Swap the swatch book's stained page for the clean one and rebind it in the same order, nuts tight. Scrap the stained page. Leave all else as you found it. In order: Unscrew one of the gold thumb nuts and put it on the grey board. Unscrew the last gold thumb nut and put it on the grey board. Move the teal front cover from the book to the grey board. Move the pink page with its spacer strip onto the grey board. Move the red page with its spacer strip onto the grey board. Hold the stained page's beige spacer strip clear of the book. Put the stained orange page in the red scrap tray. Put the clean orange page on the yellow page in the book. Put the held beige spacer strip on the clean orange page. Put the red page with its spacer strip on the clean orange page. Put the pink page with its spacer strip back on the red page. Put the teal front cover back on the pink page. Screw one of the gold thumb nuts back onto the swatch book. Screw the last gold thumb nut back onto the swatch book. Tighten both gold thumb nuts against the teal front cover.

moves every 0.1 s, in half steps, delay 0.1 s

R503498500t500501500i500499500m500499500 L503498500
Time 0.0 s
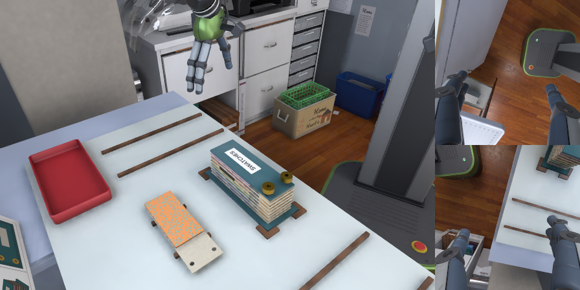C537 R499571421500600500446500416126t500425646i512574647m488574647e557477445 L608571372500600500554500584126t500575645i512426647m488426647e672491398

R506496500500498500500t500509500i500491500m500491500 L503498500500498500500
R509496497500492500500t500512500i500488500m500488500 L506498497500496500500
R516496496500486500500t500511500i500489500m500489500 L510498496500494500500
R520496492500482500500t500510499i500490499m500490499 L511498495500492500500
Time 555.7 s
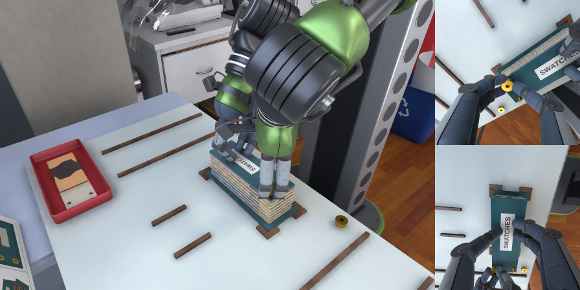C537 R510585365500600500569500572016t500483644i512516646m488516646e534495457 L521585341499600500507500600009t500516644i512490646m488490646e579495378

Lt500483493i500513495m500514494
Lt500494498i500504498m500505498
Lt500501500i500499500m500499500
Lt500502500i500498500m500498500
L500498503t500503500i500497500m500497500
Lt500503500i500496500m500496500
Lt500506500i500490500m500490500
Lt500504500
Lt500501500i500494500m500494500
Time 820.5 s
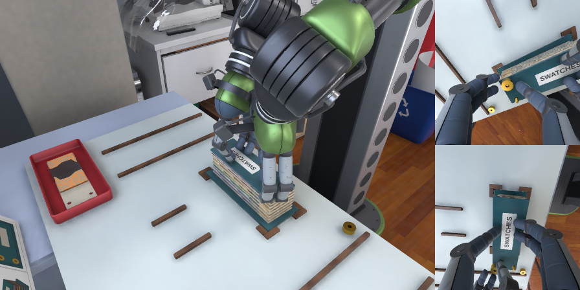C537 R510584365500600500569500572020t500481646i512518647m488517646e534495457 L521584341500600499493501600026t500522646i512479647m488478647e581496380

Lt500496498i500503499m500503499
L501502504t500487495i500510497m500509497
Lt500495498i500503499m500503499
L501502501t500491497i500507498m500507498
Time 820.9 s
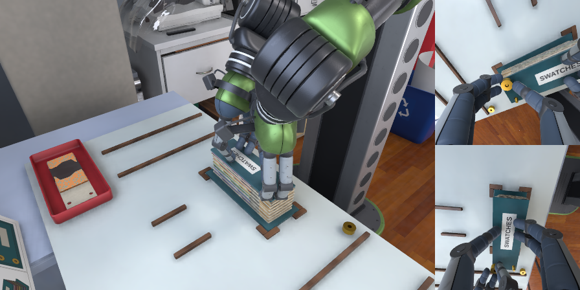C537 R510584365500600500569500572020t500481646i512518647m488517646e534495457 L521584342500600499493501600013t500515644i512485646m488484646e582496380

L501500501t500494498i500506498m500506498
Lt500496499i500504499m500504499
Li500503499
Lt500497499i500503499m500503499
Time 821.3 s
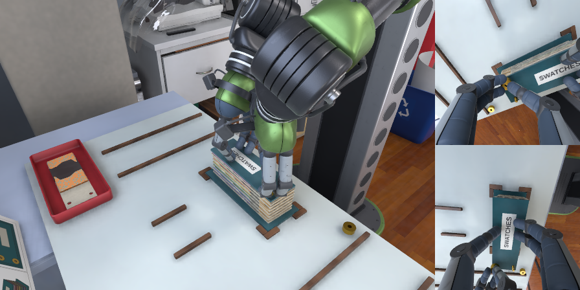C537 R510584365500600500569500572020t500481646i512518647m488517646e534495457 L521584342500600499493501600001t500508642i512490644m488489644e582496380

hold
hold
Lt500499500i500501500m500502500
Lt500501501i500499501m500500501
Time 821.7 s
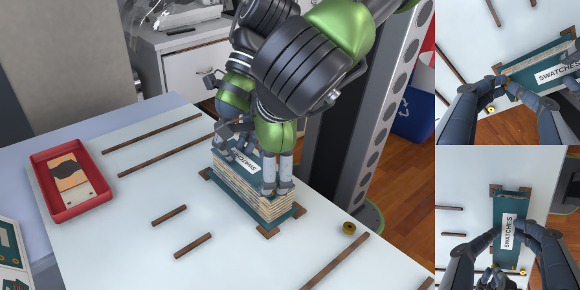C537 R510584365500600500569500572020t500481646i512518647m488517646e534495457 L521584342500600499493501600000t500508642i512492644m488490644e582497380

Lt500502502i500498501m500498501
Lt500503502i500497501m500498501
Lt500505502i500496501m500498501
Lt500502501i500499501
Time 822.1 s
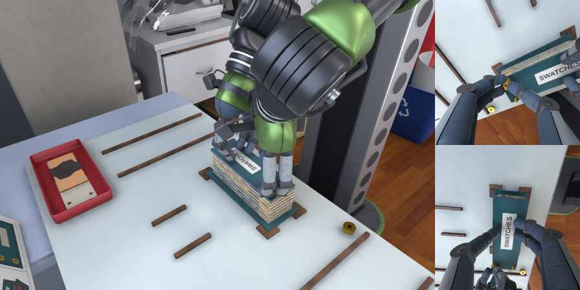C537 R510584365500600500569500572020t500481646i512518647m488517646e534495457 L521584342500600499493501600003t500509643i512490645m488488645e582496380

Lt500495499i500505499m500505499
Lt500489496i500509497m500508497
Lt500492497i500507498
hold
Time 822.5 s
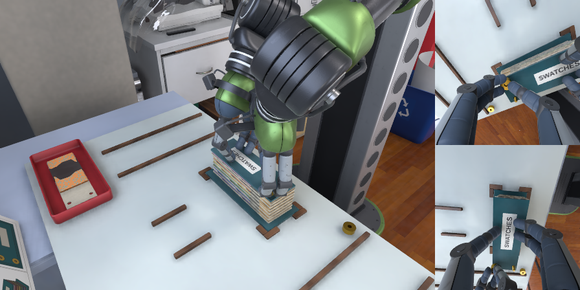C537 R510584365500600500569500572020t500481646i512518647m488517646e534495457 L521584342500600499493501600001t500508643i512490645m488489645e582497380

Lt500494498i500505498
L501502501t500493497i500506498m500506498
Lm500507498
Lt500492497i500507498
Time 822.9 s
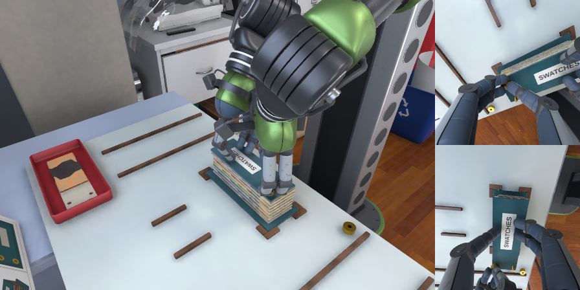C537 R510584365500600500569500572020t500481646i512518647m488517646e534495457 L521583342500600499493501600000t500507642i512492645m488490644e582496380

Lt500493497i500505498
Lt500496499i500502499m500503499
Lt500498500i500499500m500502500
Lt500501501m500500501
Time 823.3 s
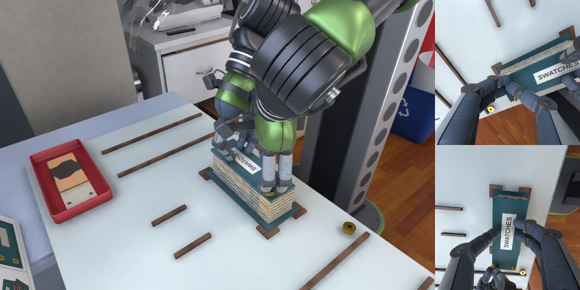C537 R510584365500600500569500572020t500481646i512518647m488517646e534495457 L521583342500600499493501600000t500505641i512496643m488493644e582497380

Lt500505503i500496503m500498502
Lt500506503i500495503m500497502
Lt500506503m500496502
Li500496501
Lt500505502i500496501
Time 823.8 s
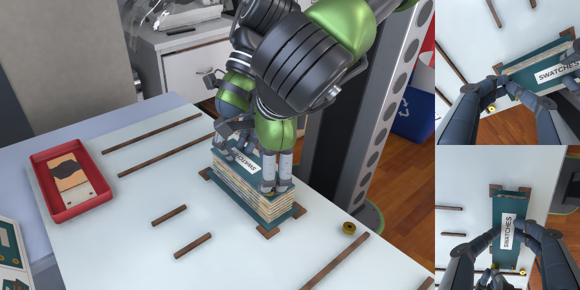C537 R510584365500600500569500572020t500481646i512518647m488517646e534495457 L521583341500600498493502600000t500506643i512494645m488493645e582496380

Lm500498501
Li500498501
Li500499500
Lt500500501i500501500m500501500
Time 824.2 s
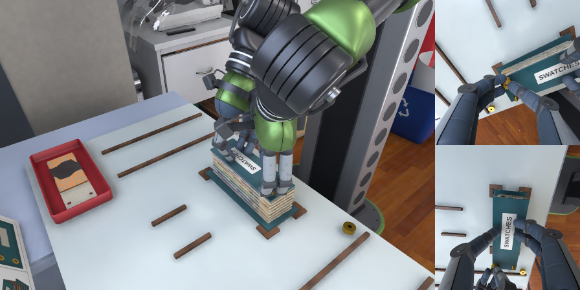C537 R510584365500600500569500572020t500481646i512518647m488517646e534495457 L521583342500600499493501600003t500510644i512490646m488489646e582497380

Lt500497499i500503499m500504499
Lt500496499i500504499
Lt500496499m500503499
Lt500499501i500501500m500501500
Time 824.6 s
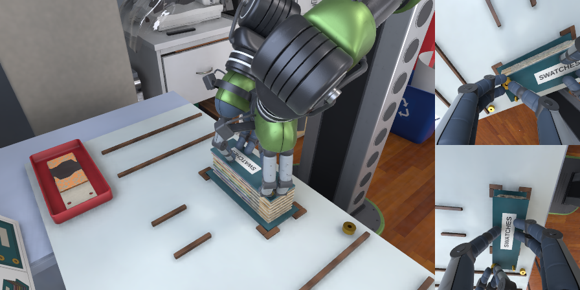C537 R510584365500600500569500572020t500481646i512518647m488517646e534495457 L521584342500600499493501600001t500509643i512491646m488490646e582497380

hold
Lt500502501i500498501m500499501
Lt500503501
hold
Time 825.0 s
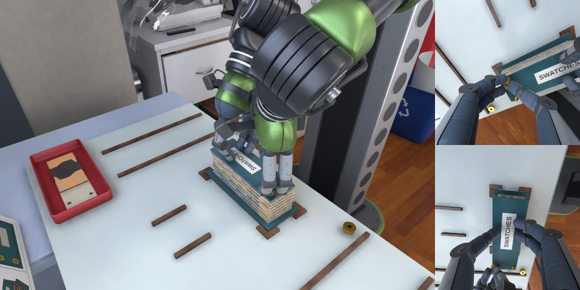C537 R510584365500600500569500572020t500481646i512518647m488517646e534495457 L521583342500600499493501600001t500508644i512491646m488490646e582497380

Lt500503501i500499500
hold
hold
hold
Lt500498500i500502500
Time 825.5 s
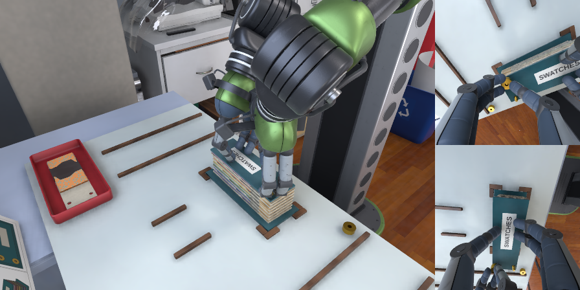C537 R510584365500600500569500572020t500481646i512518647m488517646e534495457 L521584342500600499493501600006t500512645i512489646m488489646e582497380

Lt500498500i500502500
Lt500497500
hold
Lt500499500
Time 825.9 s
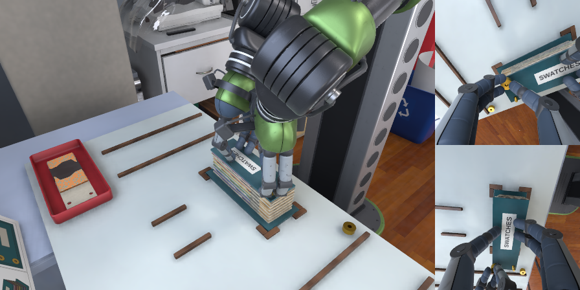C537 R510584365500600500569500572020t500481646i512518647m488517646e534495457 L521584342500600499493501600005t500511645i512489647m488489647e582497380

hold
hold
hold
hold
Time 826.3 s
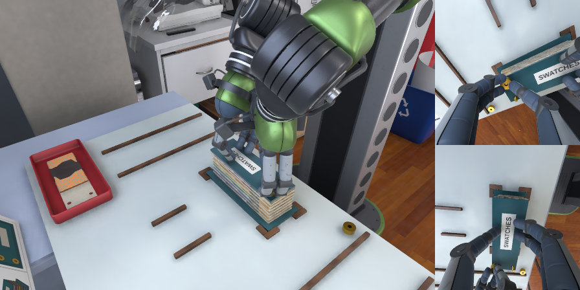C537 R510584365500600500569500572020t500481646i512518647m488517646e534495457 L521584342500600498493502600004t500511645i512489647m488489646e582497380

hold
hold
Lt500501500i500499500
Lt500499500i500501500
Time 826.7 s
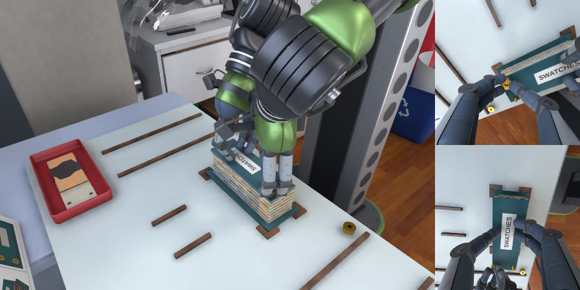C537 R510584365500600500569500572020t500481646i512518647m488517646e534495457 L521584342500600499493501600005t500511645i512489647m488488647e582497380

hold
hold
Lt500499500
hold
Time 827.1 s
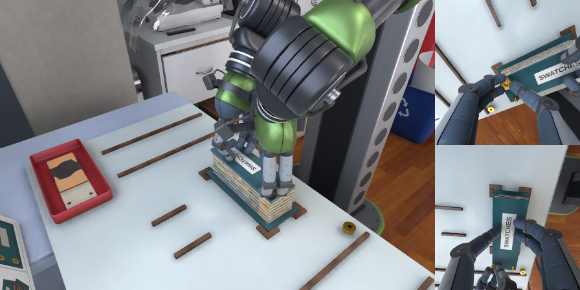C537 R510584365500600500569500572020t500481646i512518647m488517646e534495457 L521584342500600499493501600005t500511645i512489647m488488647e582497380

hold
hold
Lt500501500i500499500
Lt500499500i500501500
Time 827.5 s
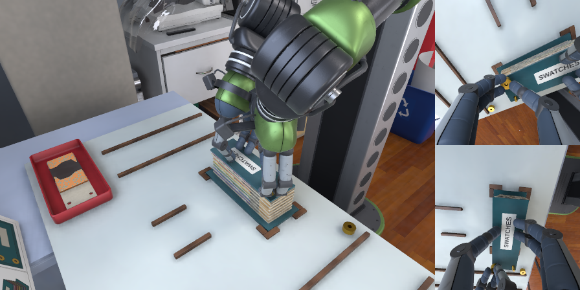C537 R510584365500600500569500572020t500481646i512518647m488517646e534495457 L521584342500600499493501600005t500511645i512489647m488489646e582497380

Lt500501500i500500499
hold
Lt500498500i500501500
Lt500499500
